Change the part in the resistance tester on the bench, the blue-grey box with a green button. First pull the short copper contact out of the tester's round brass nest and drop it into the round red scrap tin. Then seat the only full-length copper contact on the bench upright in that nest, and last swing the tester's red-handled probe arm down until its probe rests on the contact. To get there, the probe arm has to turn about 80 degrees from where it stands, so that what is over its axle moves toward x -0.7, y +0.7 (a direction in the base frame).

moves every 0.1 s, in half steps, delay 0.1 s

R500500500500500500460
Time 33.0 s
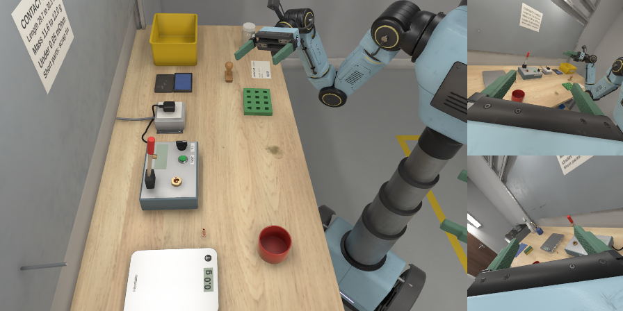C549 R519626441441507419425531558110e595683488 L603624337417507556555491583110e701669327

R494506493503500499460
R484518486508502496460
R469534474514504492460
R454552457519506488460
R443564447524508487500
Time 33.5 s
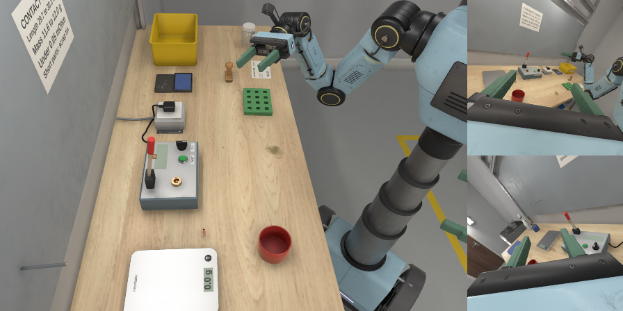C549 R513633435440518422428529562047e591682488 L603624337417507556555491583110e701669327

R440570444528510487500
R438572443529510485500
R438572443529508485500
R437570445529508485500
R438568447527510484500
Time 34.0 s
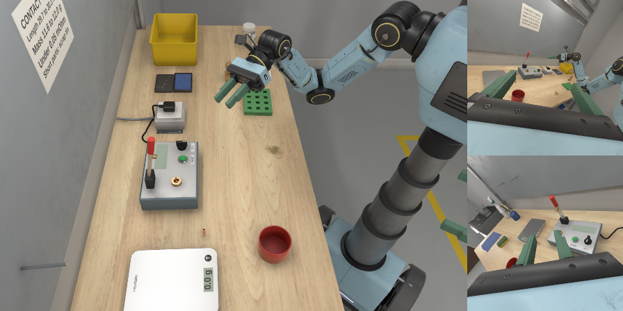C549 R496652420438544435436520574036e576679484 L603624337417507556555491583110e701669327

R439568446527510484500e440482454
R442570442529510485500e441482446
R442570442526508486500e446480444
R442572442524508487500
R444572445524508487500
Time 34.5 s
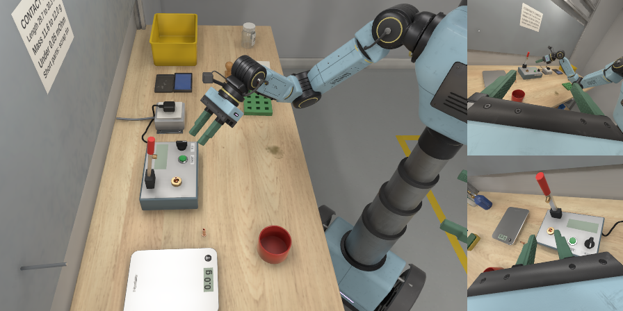C549 R480671404441566453445509583036e561673471 L603624337417507556555491583110e701669327

R447574448526508486500e444460456
R453572459521506489500e444452479
R460566475513504494500e458460493
R476554485505502498500e474474501
R490538492e486484510
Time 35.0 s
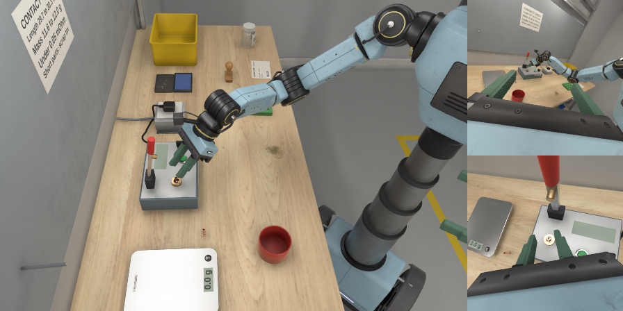C549 R468688395445577468449499586036e550664464 L603624337417507556555491583110e701669327

R499522497e493490512
hold
hold
R500500500
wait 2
R497510501
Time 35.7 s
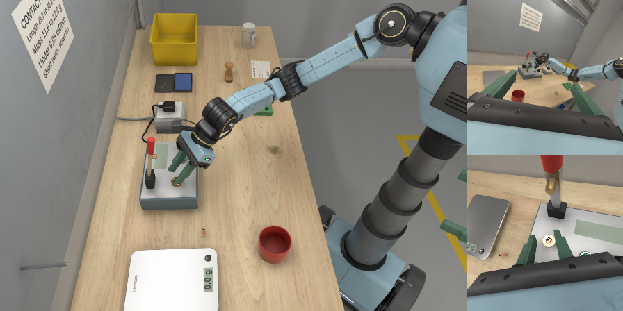C549 R468691395445577467449500586036e549663466 L603624337417507556555491583110e701669327

R495518502
R497522503
R499518504
hold
hold
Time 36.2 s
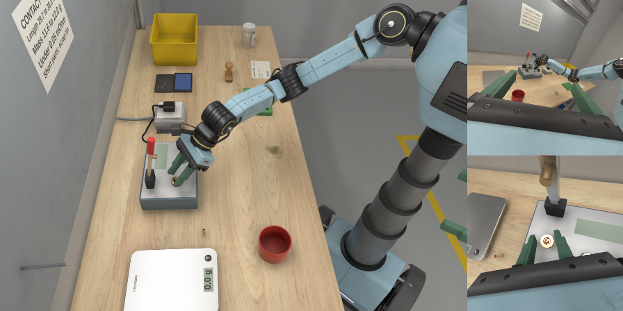C549 R467696395445577467449500586036e550663466 L603624337417507556555491583110e701669327

R500500500
hold
R500500500501500498464
hold
R500500500500500500500
hold
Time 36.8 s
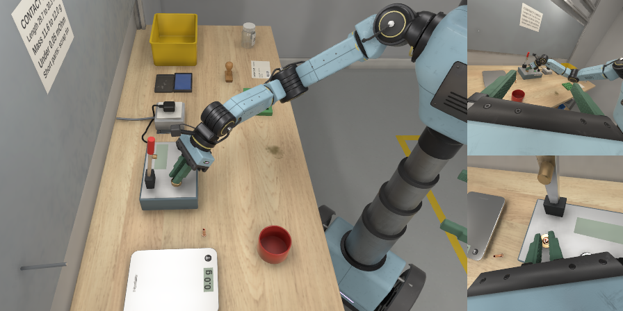C549 R467696395445577468449500586007e550663466 L603624337417507556555491583110e701669327

hold
hold
hold
hold
R500490500
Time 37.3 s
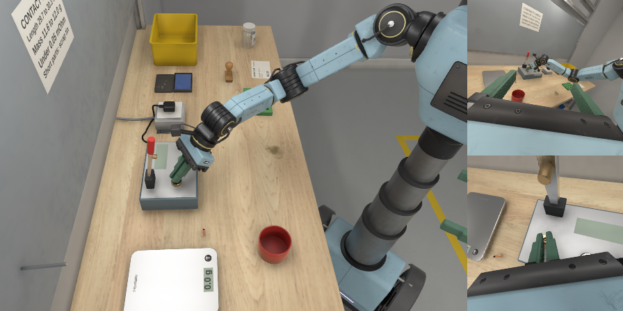C549 R467695395445577467449500586006e550663466 L603624337417507556555491583110e701669327

R501476498
R507458494500494500500
R518450485500486500500
R548462469500480500500
R577482454501476498500
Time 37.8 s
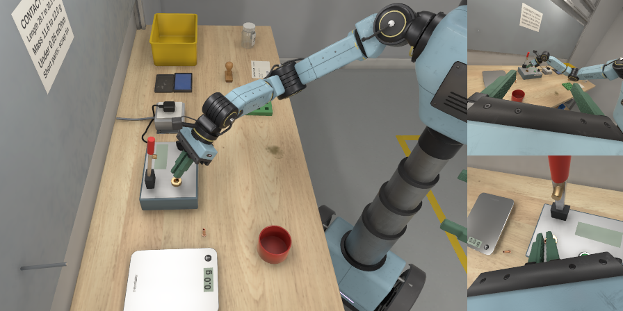C549 R472686392448577463442500581007e548661468 L603624337417507556555491583110e701669327

R591498444501476498500
R591504444501476498500
R588508445500476500500e519522490
R589510443500476500500e521524484
R592510442501478498500
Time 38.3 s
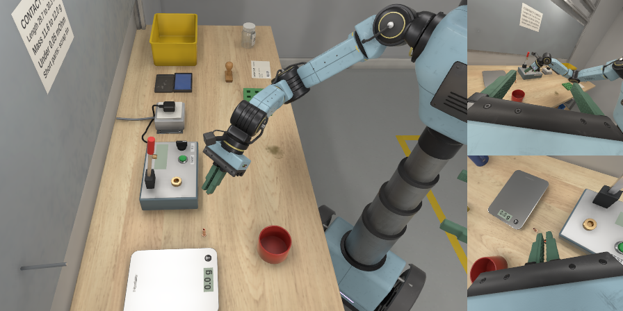C549 R496687377458578453425499566007e553666466 L603624337417507556555491583110e701669327

R592508442501478498500
R589506443501478498500
R588508445500476500500
R590512446500478500500
R589516450501480498500
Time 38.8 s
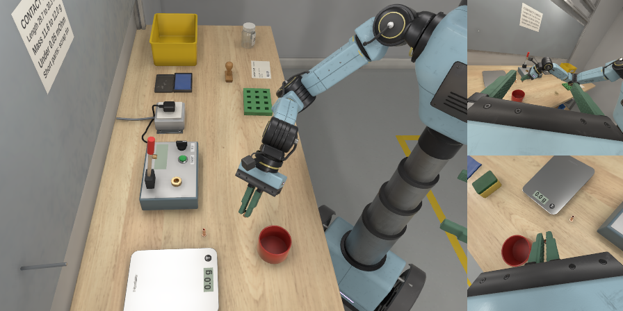C549 R521690362469578446413499550007e557671460 L603624337417507556555491583110e701669327

R574520455499484497500
R558524464498490499500
R543526475500496500500
R530520483
R514512492
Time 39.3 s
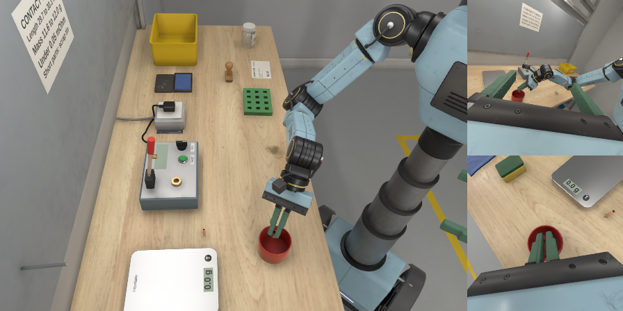C549 R536695353474578444409500542007e562674455 L603624337417507556555491583110e701669327

hold
R500500500
hold
hold
R500500500500500500530
hold
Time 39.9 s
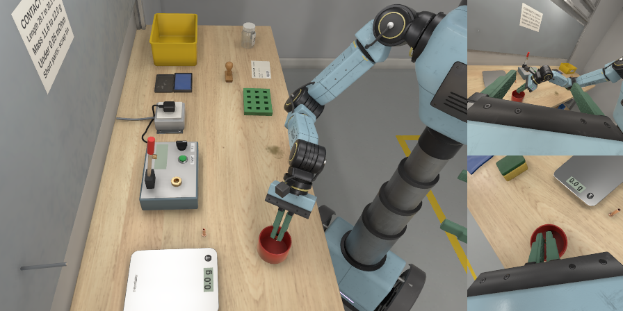C549 R536696353474578444409500542015e562675454 L603624337417507556555491583110e701669327

hold
hold
hold
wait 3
R492494504500502500500
R478482507500508500500
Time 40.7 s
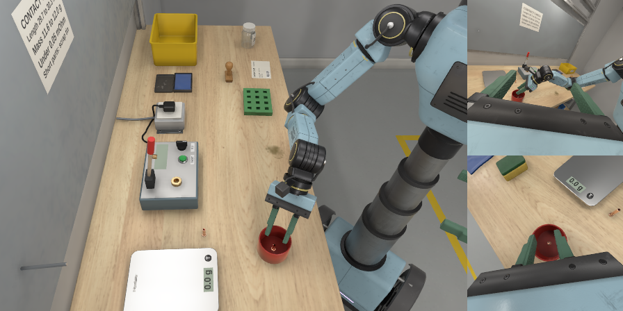C549 R536696353474578444410500543037e562675455 L603624337417507556555491583110e701669327

R452476510500514500500e492494493
R418482514497522501500
R397494519497526501500
R385502522499528502500
R387512522499528502500
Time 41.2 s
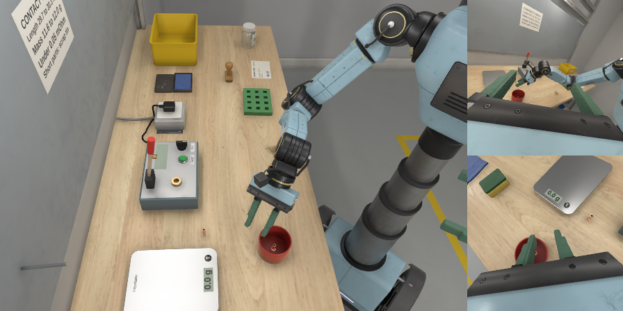C549 R517692357464578448418500558037e558671453 L603624337417507556555491583110e701669327

R395524523499528502500
R411534521500522500500e478480496
R431538513500514500500e479480499
R452538510
R470536506499502502500
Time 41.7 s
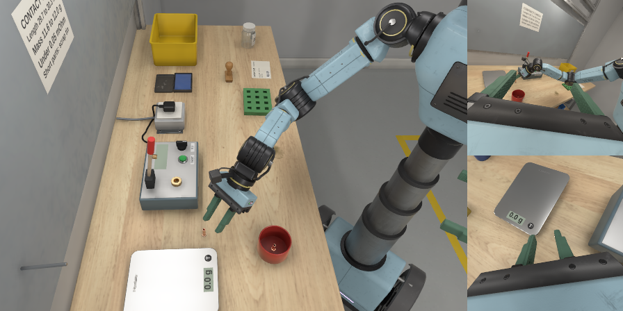C549 R493700361455578456431500572037e553667451 L603624337417507556555491583110e701669327

R482526504
R493514502
hold
hold
hold
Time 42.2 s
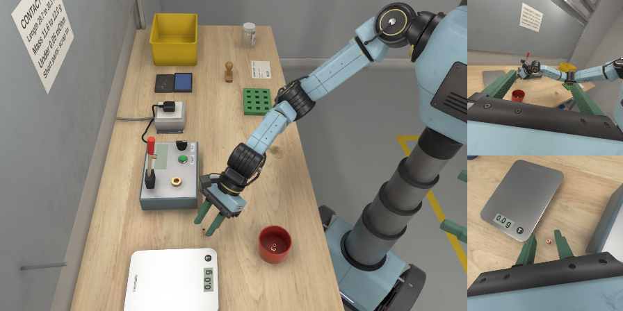C549 R490704362454577456431500573037e553667451 L603624337417507556555491583110e701669327

hold
R499514502
R499528502
R499532502
R499528502
R499516502
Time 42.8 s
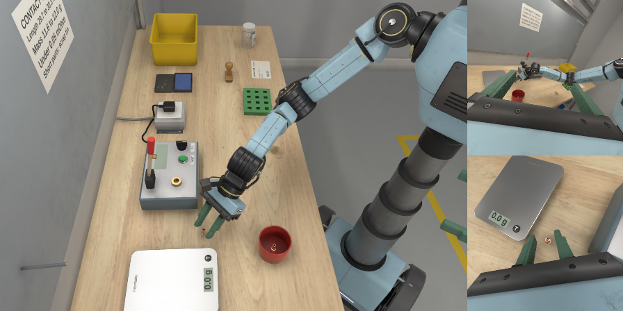C549 R489710363454577456431500573037e554668450 L603624337417507556555491583110e701669327

hold
R500500500
hold
R500500500500500500464
hold
hold
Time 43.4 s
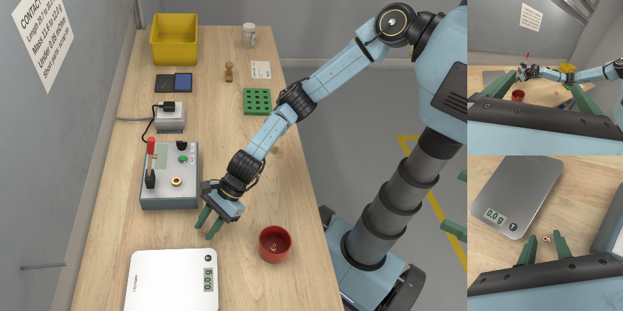C549 R489711363454577456431500573019e555668450 L603624337417507556555491583110e701669327

hold
hold
hold
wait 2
R498484499500502500500
R497462501
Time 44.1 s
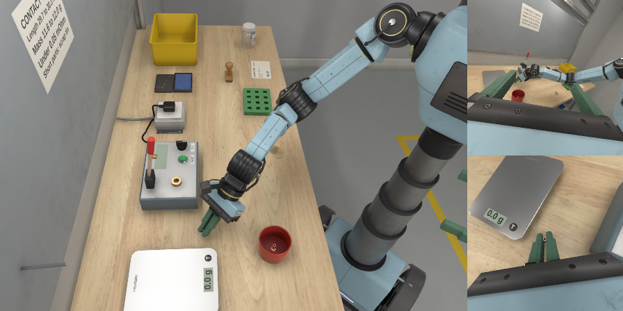C549 R489710363454577456431500573007e554668450 L603624337417507556555491583110e701669327

R496432505500506500500
R494412511500508500500
R483402523500512500500e463464518
R470410540501514498500e460458528
R457438565501514498500
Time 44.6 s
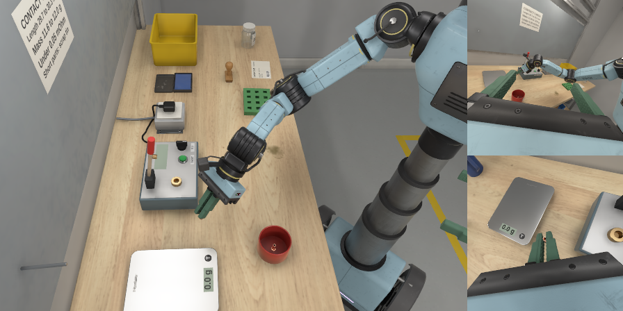C549 R486688368450577461438500579007e547661455 L603624337417507556555491583110e701669327

R447466581500514500500
R441488589500514500500
R440496589500512500500
R447508581500510500500
R457518565500508500500
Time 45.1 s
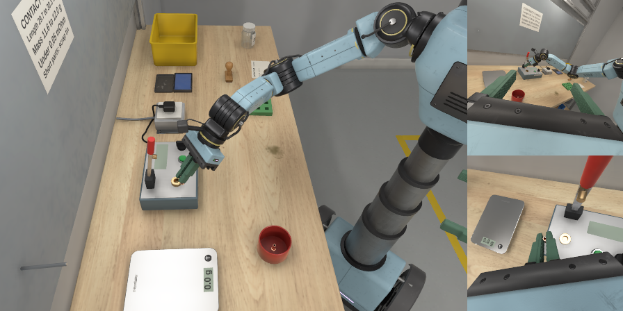C549 R471684390446577466447500585007e544656468 L603624337417507556555491583110e701669327

R475530540
R490534515
R499530504
R500520500
R500510500
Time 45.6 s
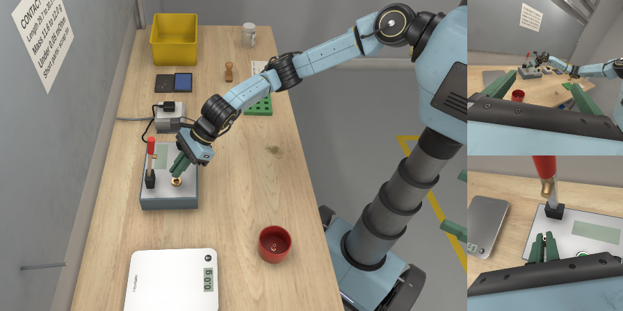C549 R468691396445577467449500586007e545657471 L603624337417507556555491583110e701669327

hold
hold
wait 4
R501504498
R499506497
R499508497
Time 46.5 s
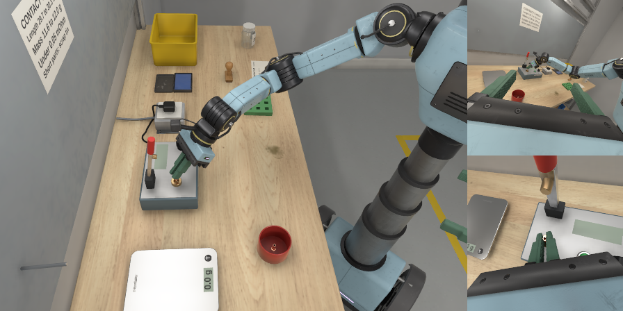C549 R468692396446577467449500586007e545658470 L603624337417507556555491583110e701669327

R500510500
R500512500
R500512500
R501514498
R500514500
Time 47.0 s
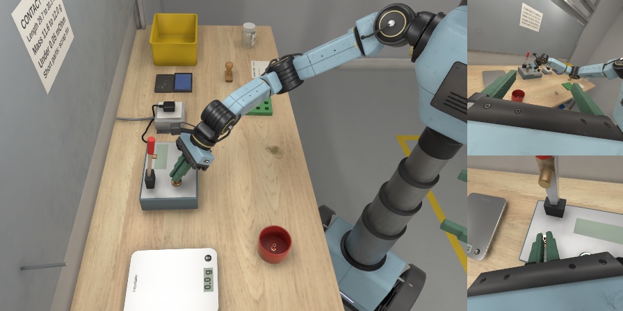C549 R467695395446577467449500586007e546658470 L603624337417507556555491583110e701669327

R500508500
hold
hold
R500506500500500500538
hold
hold
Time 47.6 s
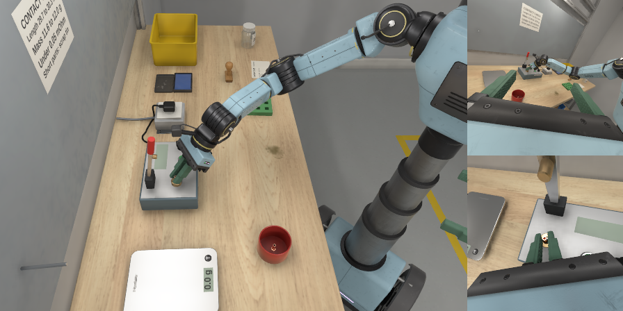C549 R468696395445577467449500586026e546659470 L603624337417507556555491583110e701669327

R497502501
hold
hold
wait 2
R500496500
R500484500500506500500
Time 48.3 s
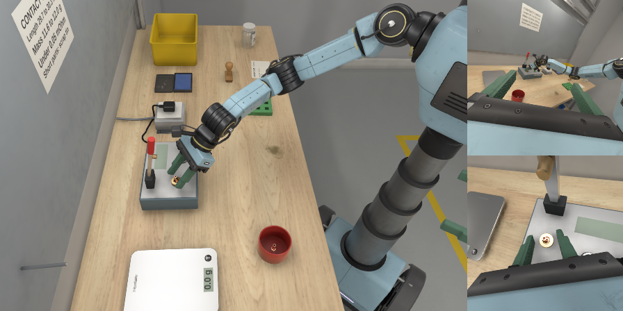C549 R467696395445577467449500586045e546659470 L603624337417507556555491583110e701669327

R502466501500512500500
R499436502502520501500
R493410502503528499500
R479398499501532498500e462448471
R470398495500534500500e452428467
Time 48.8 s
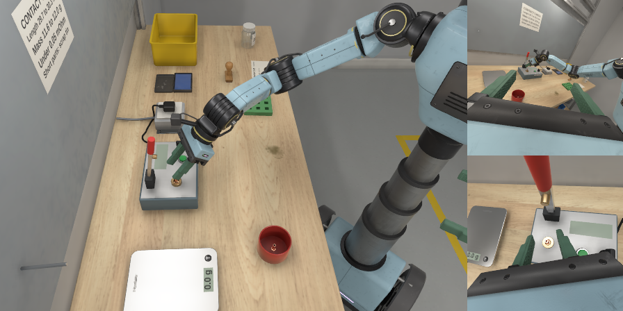C549 R467681395441577478465500594045e541653466 L603624337417507556555491583110e701669327

R458408497502532501500e456424463
R456428497503528499500e467434456
R456458497500516500500e476448466
R465486496500506500500e488466481
R478498501e495484492
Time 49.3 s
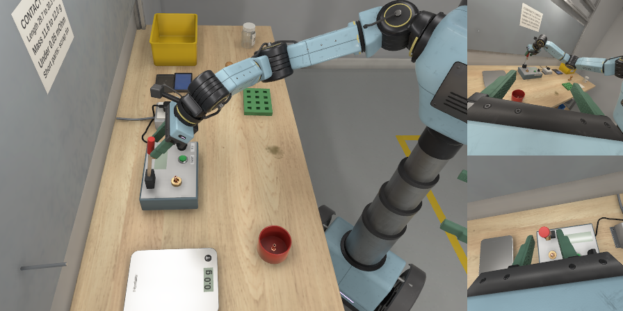C549 R456662395437578492487499599045e533637457 L603624337417507556555491583110e701669327

Re498496499
hold
R501500498
hold
hold
R500500500500500500471
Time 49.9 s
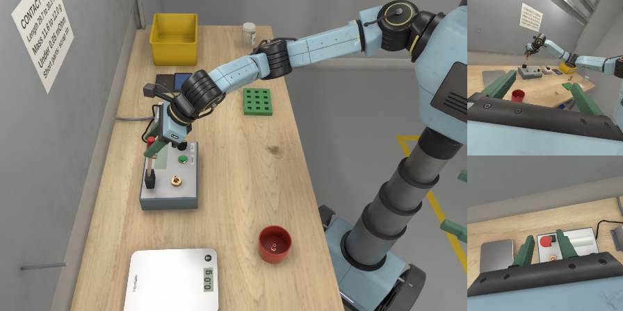C549 R454662395437578493487499599045e533636456 L603624337417507556555491583110e700669327

hold
hold
hold
hold
hold
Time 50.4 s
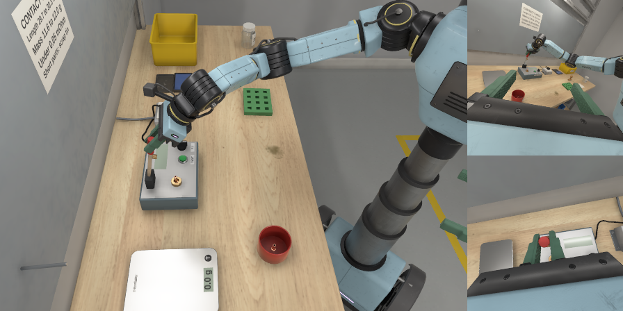C549 R454662395437578493487499599018e533636457 L603624337417507556555491583110e701669327

R500500496500498500497
hold
hold
R500500496500500500500
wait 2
R514504497
R530508498500502500500
R551520500500504500500
R566532501501506498500
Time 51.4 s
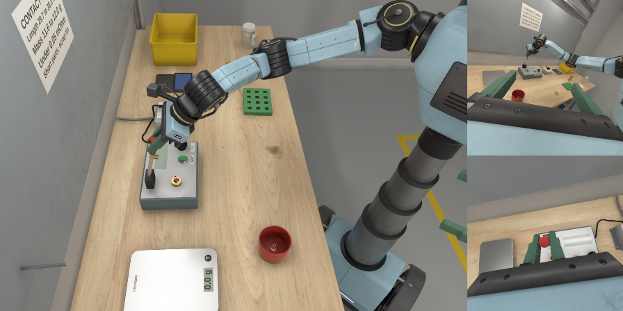C549 R458663395436577493488499599018e534639460 L603624337417507556555491583110e701669327

R570546502499506497500
R566556501497504497500
R557566502495504496508
R547572500495502496506
R534576500494500498500
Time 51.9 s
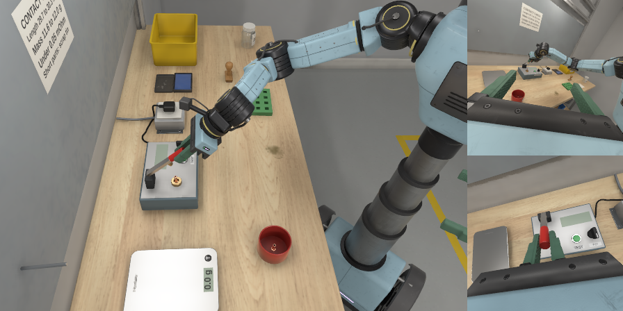C549 R474676397436577495493501600018e538646468 L603624337417507556555491583110e701669327

R522574498492500497500
R509558499
R503540499496498499500
R498526499
R498518499498498499500
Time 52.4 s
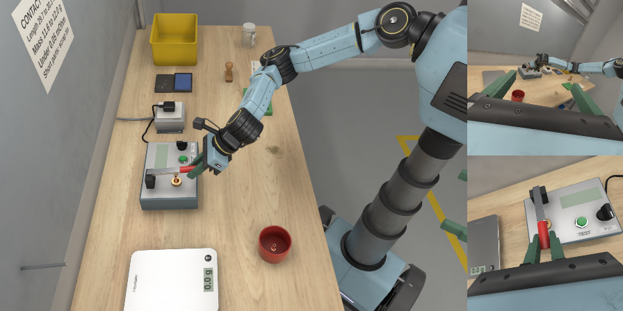C549 R479691397436577491493505600018e541651471 L603624337417507556555491583110e701669327

R496514499
R496512499
R496506499
R496504499
hold
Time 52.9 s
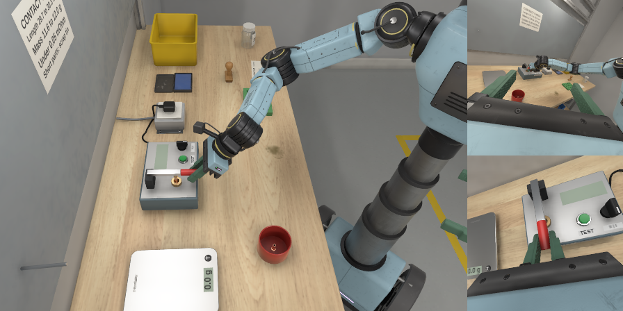C549 R479693397436577491493506600018e541652471 L603624337417507556555491583110e701669327

hold
R496504499500498500528
hold
hold
hold
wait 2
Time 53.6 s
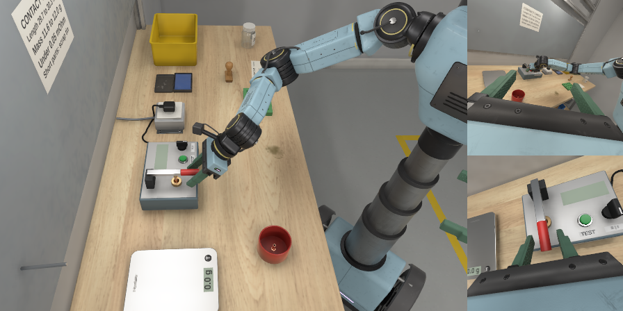C549 R478694397437577490492506599046e541652471 L603624337417507556555491583110e701669327

hold
hold
R506494500
R516482504
R530462507
R547438507
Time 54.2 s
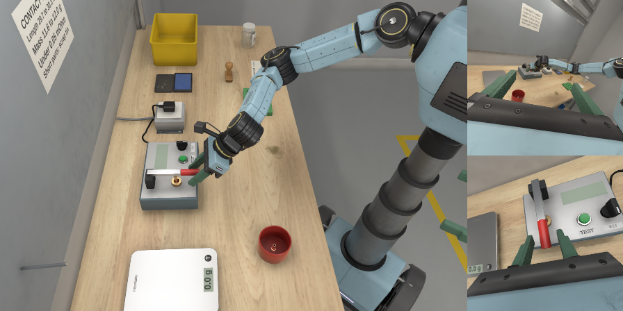C549 R481691397437577490492506599046e541651473 L603624337417507556555491583110e701669327

R556420506
R559414503
R551424500
R534448500e491482497
R519472501e491482501
